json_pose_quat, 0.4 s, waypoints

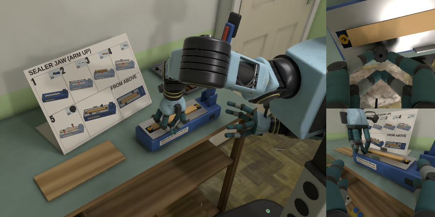R 205 196 93, 56 83 -2, 83 -56 1, 112, tips 19 -66 131, 19 66 131, -19 66 131, -19 -66 131. L 245 406 84, -1 1 -100, 4 -100 -1, 17, tips 18 17 129, 19 -17 130, -19 -4 129, -19 5 129. Base. Camera -430 750 757, 71 -33 -62, -39 -92 4
{"right": {"position": [0.205, 0.196, 0.093], "rotation": [0.328, -0.628, -0.337, -0.620], "gripper": 0.112, "thumb": [0.019, -0.066, 0.131], "index": [0.019, 0.066, 0.131], "middle": [-0.019, 0.066, 0.131], "ring": [-0.019, -0.066, 0.131]}, "left": {"position": [0.245, 0.406, 0.084], "rotation": [0.003, -1.000, -0.021, 0.004], "gripper": 0.017, "thumb": [0.018, 0.017, 0.129], "index": [0.019, -0.017, 0.130], "middle": [-0.019, -0.004, 0.129], "ring": [-0.019, 0.005, 0.129]}, "base": [0.000, 0.000, 0.000]}

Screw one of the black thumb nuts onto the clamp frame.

{"right": {"rotation": [0.328, -0.627, -0.338, -0.620]}, "left": {"position": [0.247, 0.396, 0.085], "rotation": [0.001, -0.964, -0.267, 0.001], "gripper": 0.003, "thumb": [0.019, -0.005, 0.119], "index": [0.020, 0.019, 0.107], "middle": [-0.019, 0.026, 0.106], "ring": [-0.019, -0.026, 0.106]}}
